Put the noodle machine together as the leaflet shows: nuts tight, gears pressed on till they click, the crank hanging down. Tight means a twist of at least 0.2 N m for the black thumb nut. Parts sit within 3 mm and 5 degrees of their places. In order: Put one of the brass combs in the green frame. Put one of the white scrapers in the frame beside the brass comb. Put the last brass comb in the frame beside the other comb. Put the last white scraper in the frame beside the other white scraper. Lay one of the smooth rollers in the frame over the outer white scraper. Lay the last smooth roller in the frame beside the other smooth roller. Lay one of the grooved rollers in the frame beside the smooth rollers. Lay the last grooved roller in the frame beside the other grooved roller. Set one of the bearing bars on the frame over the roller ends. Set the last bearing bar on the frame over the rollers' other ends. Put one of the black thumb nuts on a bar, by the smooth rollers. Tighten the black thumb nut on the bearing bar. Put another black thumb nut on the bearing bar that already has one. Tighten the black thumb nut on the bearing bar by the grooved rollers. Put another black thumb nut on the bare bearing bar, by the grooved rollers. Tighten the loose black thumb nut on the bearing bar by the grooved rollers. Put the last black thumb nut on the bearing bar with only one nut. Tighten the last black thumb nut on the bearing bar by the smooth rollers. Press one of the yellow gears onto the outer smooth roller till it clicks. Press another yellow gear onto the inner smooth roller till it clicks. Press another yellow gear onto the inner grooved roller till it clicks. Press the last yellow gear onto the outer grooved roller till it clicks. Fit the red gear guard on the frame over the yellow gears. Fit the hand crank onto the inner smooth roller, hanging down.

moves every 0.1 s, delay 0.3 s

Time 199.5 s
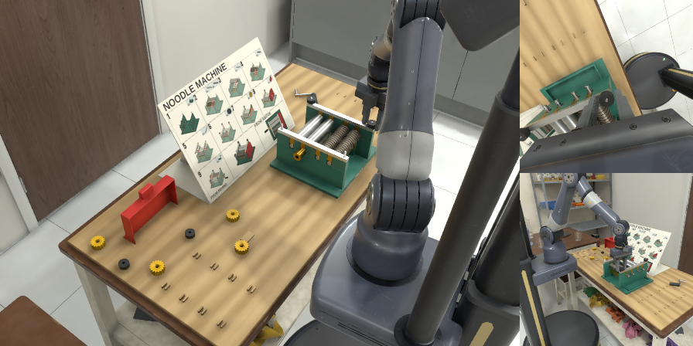C543 R584724534500600500585500447033e579606474

R500500499500443500500
R500499500500444500500
R500499500500444500500
R500500500500444500500
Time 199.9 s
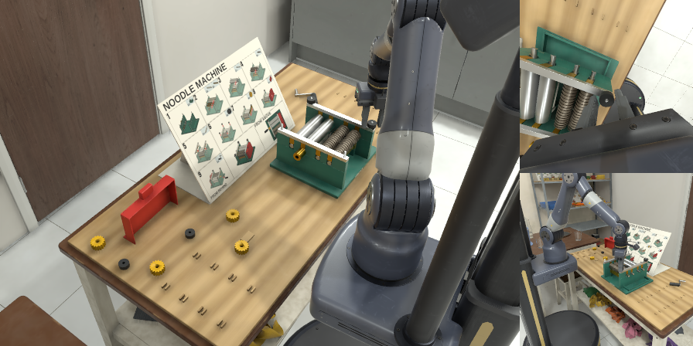C543 R584724534500600500596500528033e579606474

R500500499501444500500
R500500499501444500500
R500499499500444500500
R500500500500445499500
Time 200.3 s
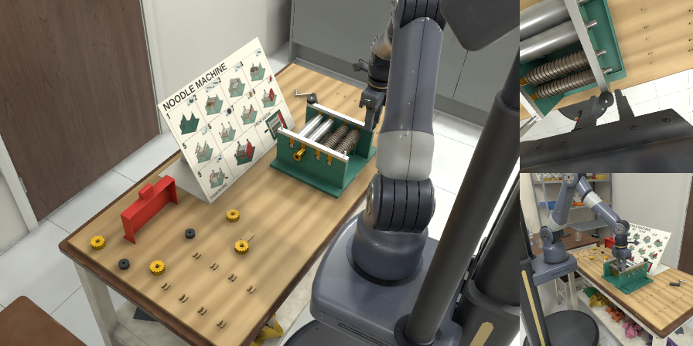C543 R584724535500600500542500591033e579606474

R500500500500448500500
R500500499500452500500
R500499500500463500500
R500499500500474500468
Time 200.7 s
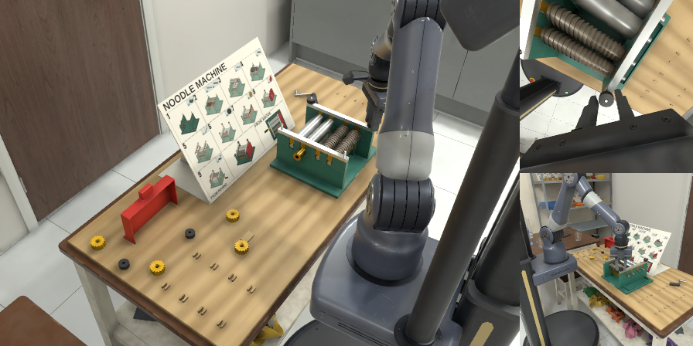C543 R585724535500600500461500592033e579606474

R500500500500487500500
R500500499501496500500
hold
R500500499500503500500
